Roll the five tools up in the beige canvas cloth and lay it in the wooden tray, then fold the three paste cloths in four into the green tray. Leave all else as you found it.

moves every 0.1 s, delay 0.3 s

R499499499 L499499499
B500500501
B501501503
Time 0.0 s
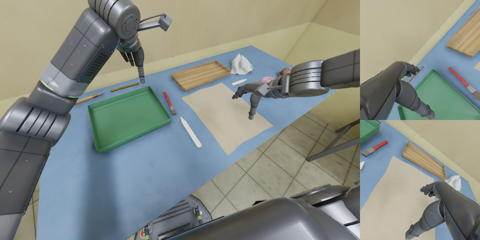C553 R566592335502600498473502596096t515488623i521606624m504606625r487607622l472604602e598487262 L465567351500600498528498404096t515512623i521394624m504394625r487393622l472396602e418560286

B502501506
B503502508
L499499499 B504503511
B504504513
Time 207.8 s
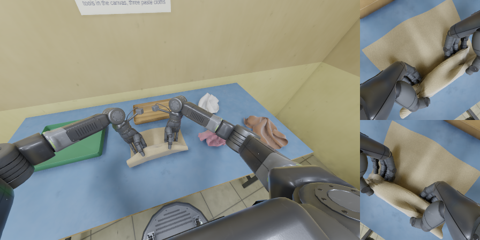C548 R485640326499551414470582549037t516515625i521569626m504566626r488566622l472561609e559600311 L457638316547551428503418443038t516486625i521431626m504433626r487436622l472439609e391574273

R500499499499500500500t499512499i500494499m501496499 L500498500t500489499i500507498m500504499
R500499499497500499500t500518498i500491498m501494498r500498499 L500498500497500499500t500484498i500509498m500505499r500502499
R500498500494500498500t500524496i500488497m501493498r500497499 L500498501494500498500t500481497i500511497m500505498r501503499
R499498502492500498500m500492497 L500499502491500497500t500480497m500506498
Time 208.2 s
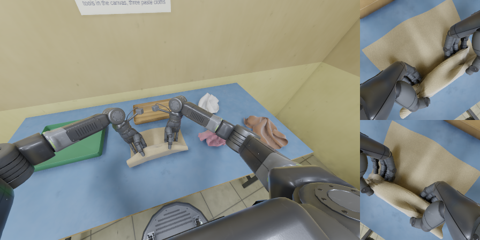C548 R485640326499551414470582549038t516515625i521569626m503566626r488566622l472561609e559600311 L457638316547551428503418443038t516486625i521431626m504433626r487436622l472439609e391574273

R499499502490500497500r500497499 L499499502490500497500t500481497m500505498
R499499502489500497500 L499499502489500497500r500502499
R500498502489500497500e484491506 L500499502489500497500e516502511
R500498502489500497500e485487508 L500499502490500497500
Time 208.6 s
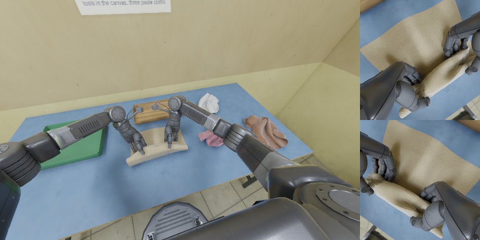C548 R484640327500544410472587542036t516516625i521568626m504566626r488566622l472561609e556599311 L457637317549543424500413451037t516485625i521431626m504434626r488436622l472439609e393575275

R500498503490500497500 L500498503490500497500r500501500
R500499502489500497500e481488507 L499499503489500497500
R499499502490500497500 L499499503489501497500
R500499502491499497500 L500499502491501497500
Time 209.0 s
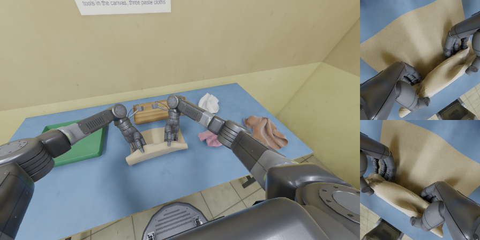C548 R484639327502529404476593528036t516516625i521569626m504566626r488566622l472561609e550596313 L456636318550530419497407464037t516485625i521431626m503434626r487436621l472439609e399576278

R500499501493499498500t500523495e482490504 L500498501493500498500r500502499
R500499500495500498500 L500498500495500498500
R500498500497500499500 L500499499496500499500
R501498499 Lt500481497
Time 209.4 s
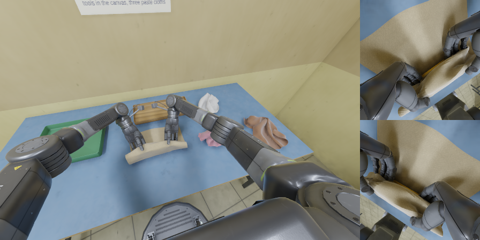C548 R484639328504515401480597514036t516516625i521568626m504566626r488566622l472561609e541591315 L456635319551515415492403478037t516485625i521431626m503434626r487435622l472439609e409579283

Lt500482497
hold
hold
R500499500502500500500e501496502 L500499500502500501500
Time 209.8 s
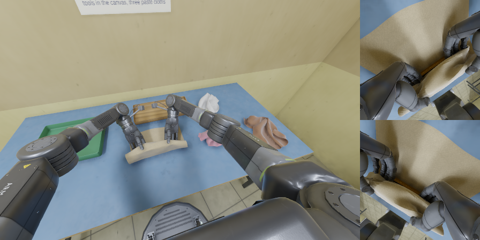C548 R484638328504512401481598511036t516516625i521569626m504566626r488566622l472561609e540590316 L456635319551511415491402482037t516485625i521431626m503434626r487436621l472439609e411580284

R500499501503500501500e504494503 L499499501504500501500
R500498503506500502500e508494504 L499498502506500502500
R500499503507500502500 L499498503507500502500
R500499503508500502500 L499498504508500502500
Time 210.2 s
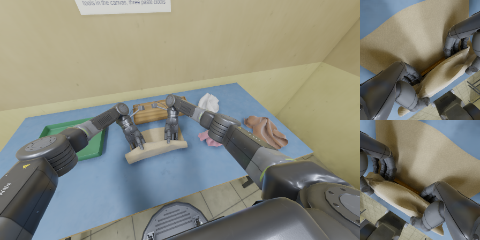C548 R484638329504514401481597513036t516516625i521569626m504566626r488566622l472561609e541589317 L456635320551514415492402480037t516485625i521431626m503433626r487435621l472439609e410580284

R499499503508501502500 L499499504508500502500t500480497m501506498
R499500503508501503500 L499500503508500502500t500481497
R499500502508500503500 L499500502509500503500t500482497m501505498r500501500
R500501500508500502500e512498502 L500500500509500503500t500480497m500506498
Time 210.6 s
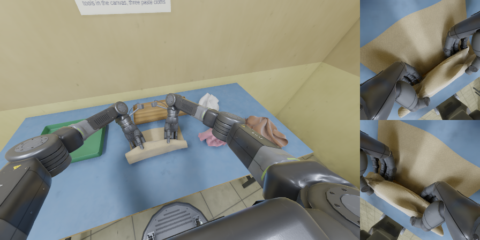C548 R484639331503524403478595523036t516516625i521569626m504566626r488566622l472561609e545589317 L455636322550523417495405470037t516485625i521431626m504434626r487436621l472439609e407578282

R500501499508500502500 L500500498508500502500t500478496i500512497r500502500
R501501498508500502500 L501502497508500502500t500476496i500513497m500507498
R501501498508500503500 L501502497508500502500
R501501498508500502500 L501502498508500502500r501503499
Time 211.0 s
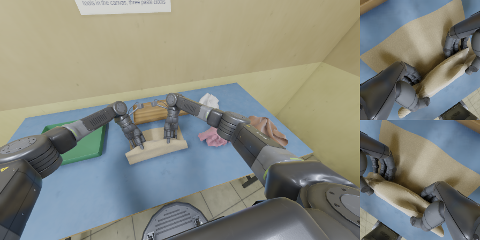C548 R483640332502533406476592532036t516516625i521568626m504566626r487566622l472561609e548589318 L455637322549534420498408460037t516485625i521431626m504433626r487435622l472439609e403576281

R500501498508500502500 L500501498508499502500i499514496
R501501497508500502500 L500501497508500502500t500476495
R501502497507500503500 L501501497508500502500r500503499e491494495
R501502497507500503500e510506496 L502502497507500502500
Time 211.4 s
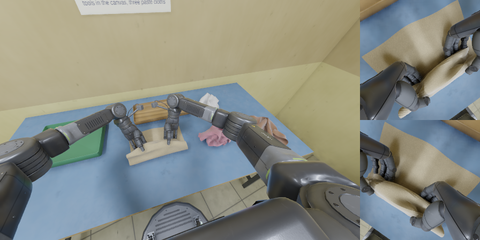C548 R483641332501545411473586543036t516516625i521569626m504566626r487566622l472561609e555589317 L455639322548544424501414450037t516484625i521431626m504433626r488435622l472439609e397575277

R501501497506500502500 L501501498506500502500
R501500497504500501500 L501501498505500501500
R501499498503500501500 L500499499503500501500
R500500499
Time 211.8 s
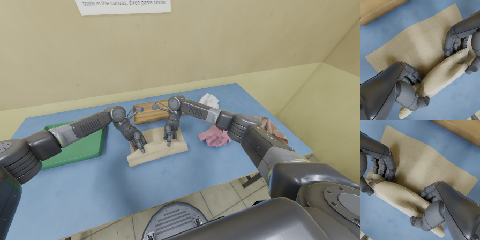C548 R483643331499553415470581551036t516516625i521569626m504566626r487566622l472561609e559591316 L455640321547553429503419442037t516484625i521431626m504433626r487435622l472439609e394574275

hold
hold
hold
hold
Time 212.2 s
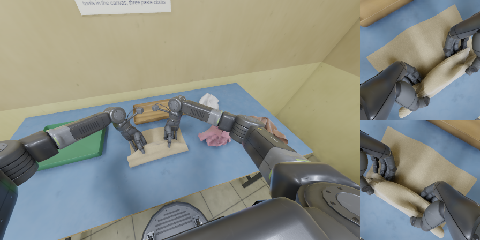C548 R483643331499556417469579553036t516516625i521569626m504566626r487566622l472561609e561591316 L455640321546555430503420439037t516484625i521431626m504433626r487435622l472439609e393574275

hold
hold
hold
hold
